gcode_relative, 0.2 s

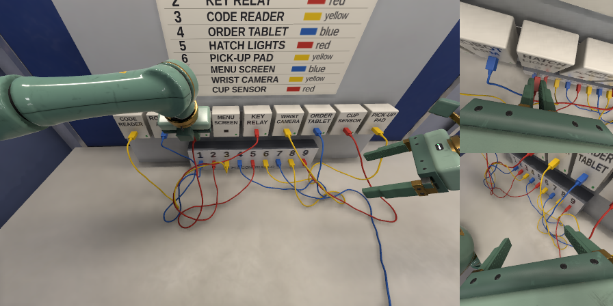R 392 -323 211, 35 54 -77, 83 -55 0, 108. L 557 77 198, 49 -1 -87, -2 -100 0, 11. Base. Head -3 44. Camera 171 -5 500, 72 -4 -70, -5 -100 0

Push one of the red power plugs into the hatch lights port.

T2 G91 G1 X0.8 Y-0.1 Z-0.8 A0.0 B0.0 C0.0 S0.0
